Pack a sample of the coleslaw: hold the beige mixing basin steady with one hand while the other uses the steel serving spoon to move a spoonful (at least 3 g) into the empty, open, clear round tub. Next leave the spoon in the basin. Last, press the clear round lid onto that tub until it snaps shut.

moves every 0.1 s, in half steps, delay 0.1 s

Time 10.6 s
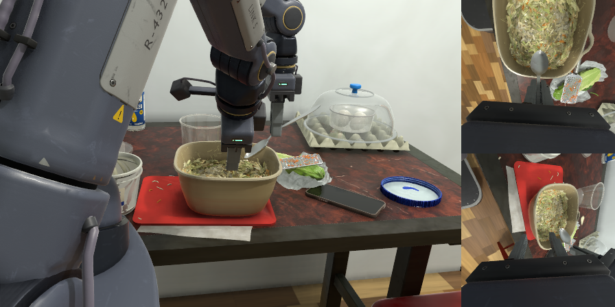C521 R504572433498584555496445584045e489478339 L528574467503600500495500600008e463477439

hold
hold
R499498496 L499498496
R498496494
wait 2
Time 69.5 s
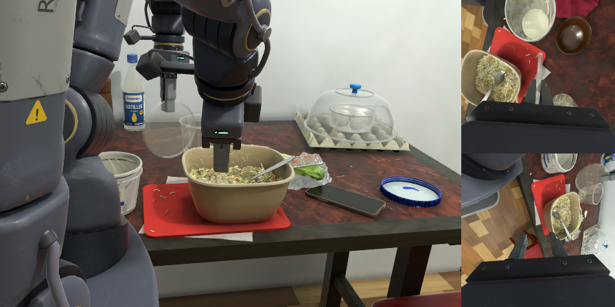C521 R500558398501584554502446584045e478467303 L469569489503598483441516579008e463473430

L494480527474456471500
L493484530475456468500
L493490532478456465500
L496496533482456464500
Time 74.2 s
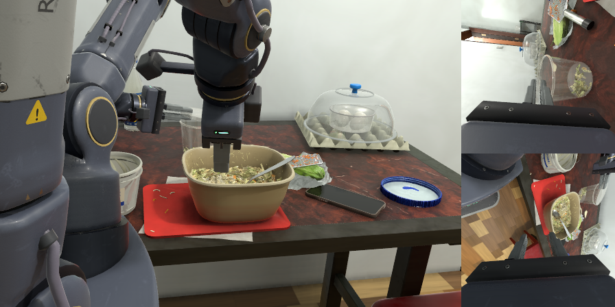C521 R500558398501584554502446584045e478467303 L479582527588519543484598490008e461507472

L497498497500500500500
hold
hold
L494498495
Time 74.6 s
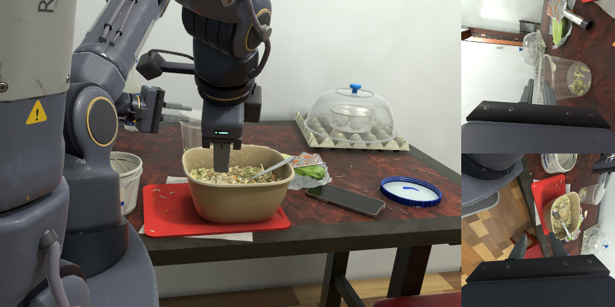C521 R500558398501584554502446584045e478467303 L478582527588519543483598490016e460507472

L489500491
L482500489
L481500487
L486502488
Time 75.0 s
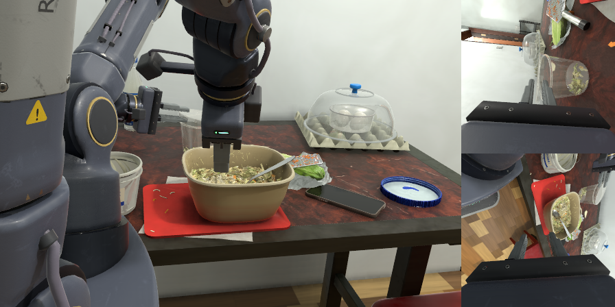C521 R500558398501584554502446584045e478467303 L476582526588519543483598490016e460507472

L489502491
L492508494
L492512496
L494514495
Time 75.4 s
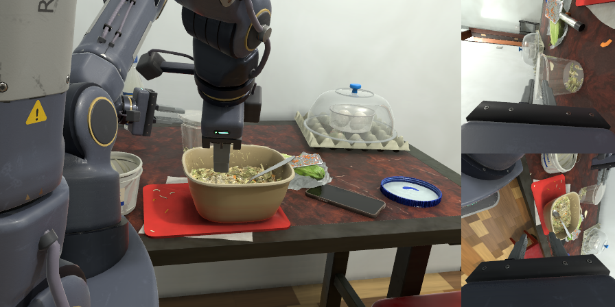C521 R500558398501584554502446584045e478467303 L474583525588519543483598490016e459508473

L492510494
L488504489
L484494488498500501484
L487482492495498506500
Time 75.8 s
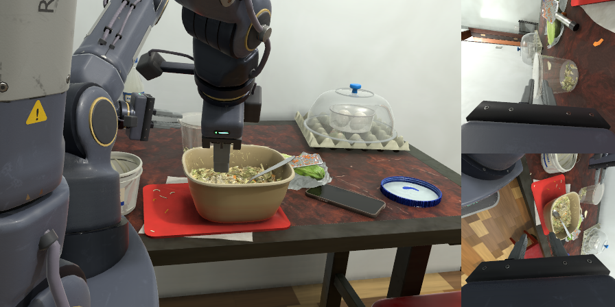C521 R500558398501584554502446584045e478467303 L472586524588519543484598490016e458510474

L494472495493498513500
L504466501490498522500e521444460
L513464508486498528500
L529476518484496530500
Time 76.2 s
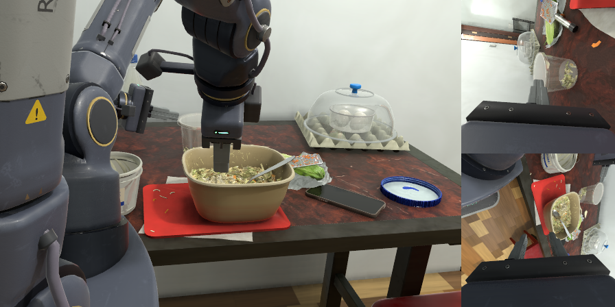C521 R500558398501584554502446584045e478467303 L471581523585529543475596485000e459502469

L542492527484496530500
L550500530484496530500
L550502530484494530500
L546508527486494530500
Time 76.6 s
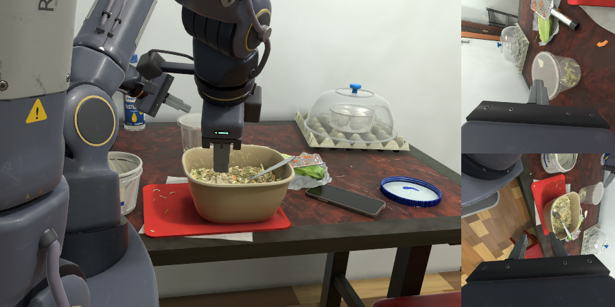C521 R500558398501584554502446584045e478467303 L479579528576551541456586474000e465492459

L536514522488496527500
L526516517491498519500
L514514510495498512500
L507508502498498507500
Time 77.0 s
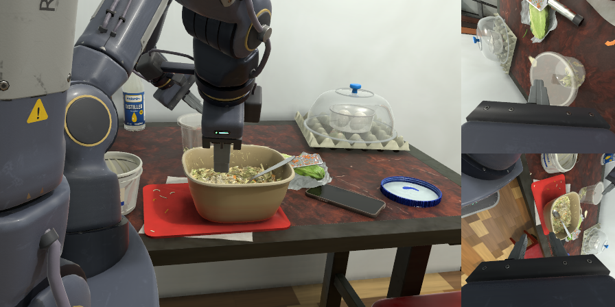C521 R500558398501584554502446584045e478467303 L487582534563568537441573465000e472491456

hold
hold
hold
hold
hold
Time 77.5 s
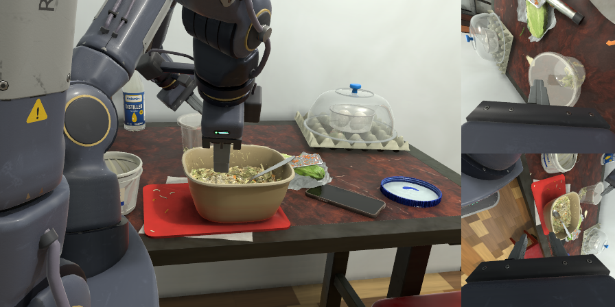C521 R500558398501584554502446584045e478467303 L488583534560570537439571464000e473492455

L497500497
hold
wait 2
L497506497
L494514495
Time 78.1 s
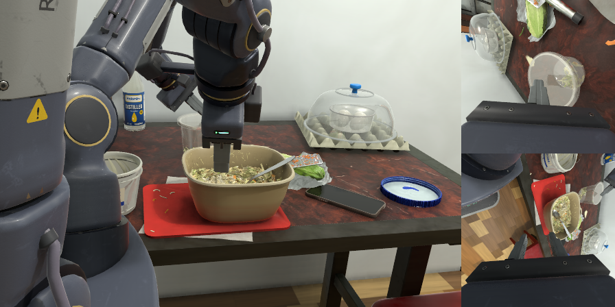C521 R500558398501584554502446584045e478467303 L488583534561570537440571464000e473492455

L495514497e509514510
L497510499
L502508499
L502512499498500501500
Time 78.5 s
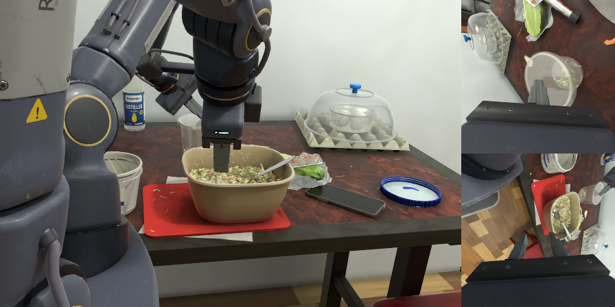C521 R500558398501584554502446584045e478467303 L487586534561570537440571464000e475494457

L502514499
L504518501
L504520501
L504524501
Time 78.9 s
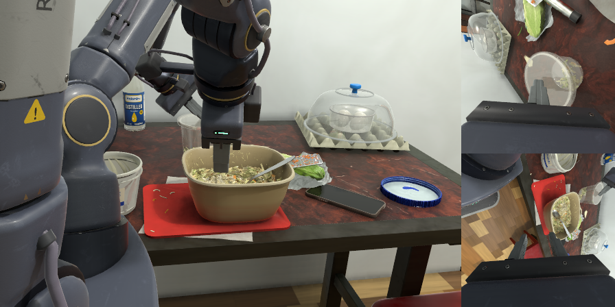C521 R500558398501584554502446584045e478467303 L488586534561570537440572464000e475494457

L504526501
L504528501
hold
L504528499
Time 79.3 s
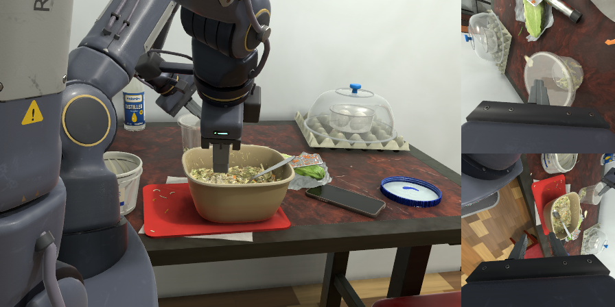C521 R500558397501584555502445584045e478467304 L488586534562569538441572465000e475495458

hold
hold
L504520499
L504512499
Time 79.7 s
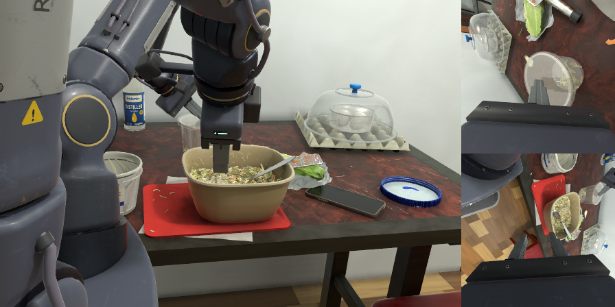C521 R500558397501584554502446584045e478467304 L488586534562569538441573465000e475495458

L504508501
L504506501
L504504499
L504502499
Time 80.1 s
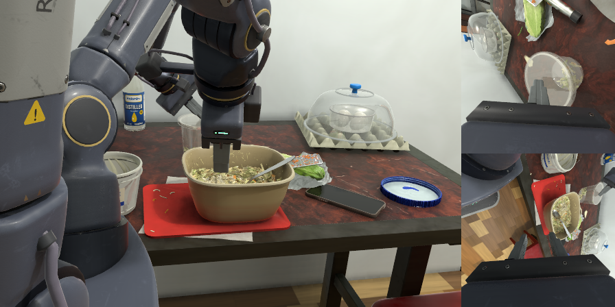C521 R500558398501584554502446584045e478467303 L488586534561570537440571464000e474494457

L504502499
L504500499
L502498499
L502496499
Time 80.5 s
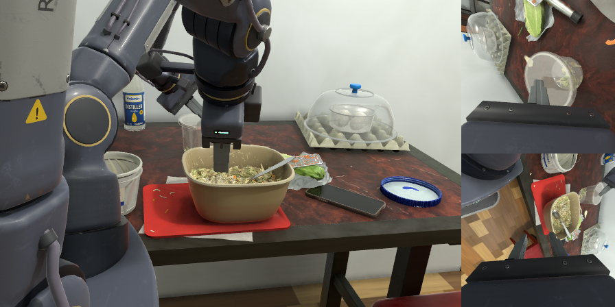C521 R500558398501584554502446584045e478467303 L488585534561570537440571464000e475494457

hold
hold
hold
hold
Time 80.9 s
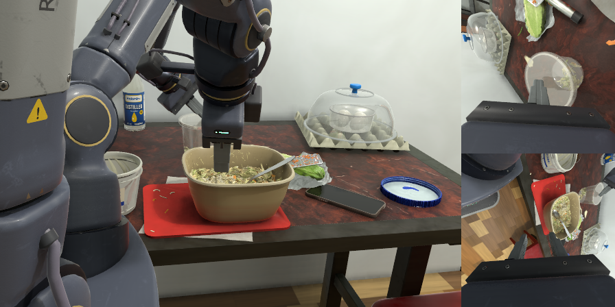C521 R500558398501584554502446584045e478467303 L488585534560571537439571464000e475494457

hold
hold
hold
hold
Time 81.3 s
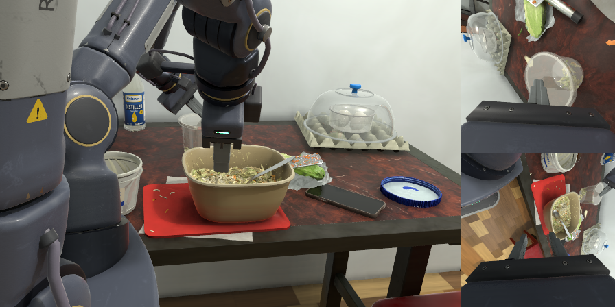C521 R500558398501584554502446584045e478467303 L488585534560571537439571464000e475494457

hold
hold
hold
hold
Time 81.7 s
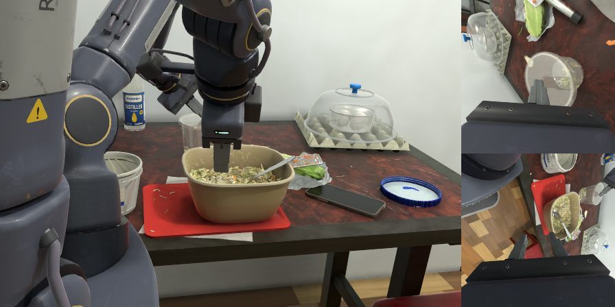C521 R500558398501584554502446584045e478467303 L488585534560571537439571464000e475494457

hold
hold
hold
hold
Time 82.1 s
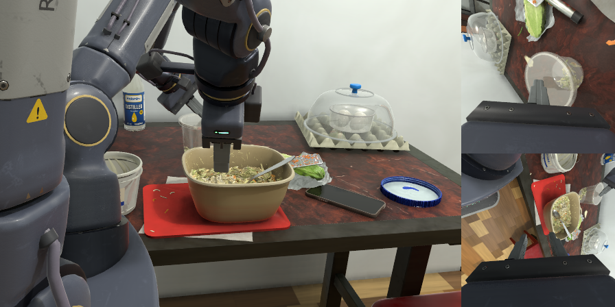C521 R500558398501584554502446584045e478467303 L488585534560571537439571464000e475494457

hold
hold
hold
hold
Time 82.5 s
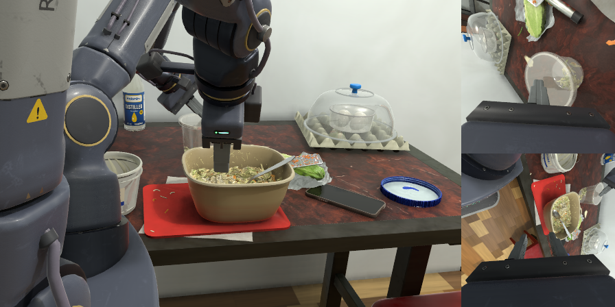C521 R500558398501584554502446584045e478467303 L488585534560571537439571464000e475494457

L498488494
L498476492
L495460485500498500500
L492448473500494500540
L484440457502488499540
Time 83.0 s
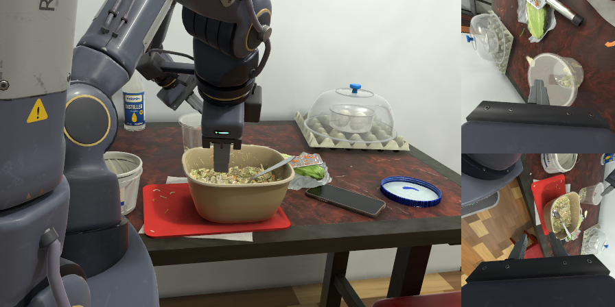C521 R500558398501584554502446584045e478467303 L488581533560571537440571463000e473490454

L480442443502484499540e453434425
L479450440500482500540e440436423
L479458442498480501540e411442423
L480464443496480501540e359452432
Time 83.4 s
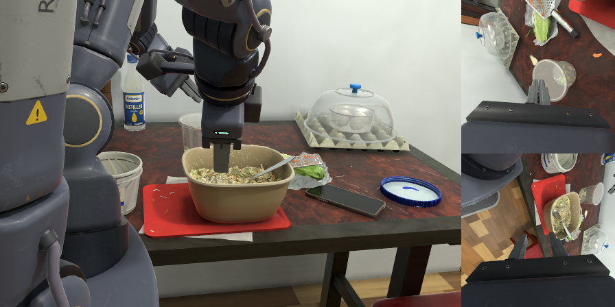C521 R500558398501584554502446584045e478467303 L485570523556570544444571458009e463477439

L481472447496484501540e319476446
L482474457500486500540
L484468463504486499540
L489468466502488499540
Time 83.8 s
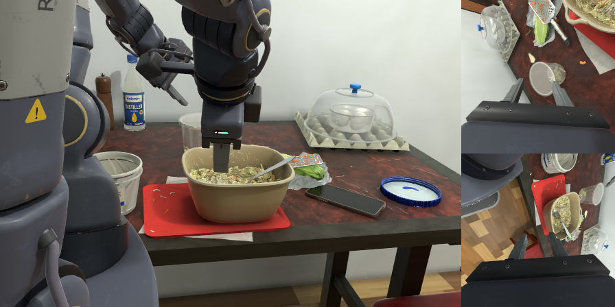C521 R500558398501584554502446584045e478467303 L481564512550571549450570450066e430471428

L491476471501490502529
L494486481501494502500
hold
hold
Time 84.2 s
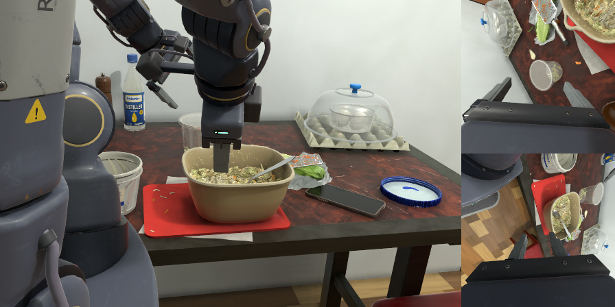C521 R500558398501584554502446584045e478467303 L479559507546571554453571447110e424470419

hold
hold
hold
hold
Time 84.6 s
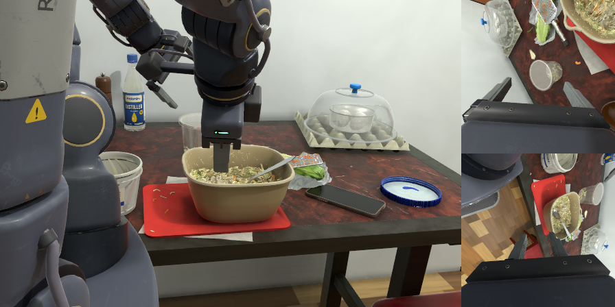C521 R500558398501584554502446584045e478467303 L479559507546571554453571447110e424470419

hold
hold
hold
hold
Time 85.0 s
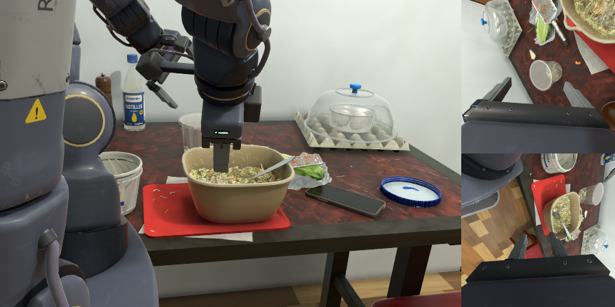C521 R500558398501584554502446584045e478467303 L479559507546571554453571447110e424470419

done
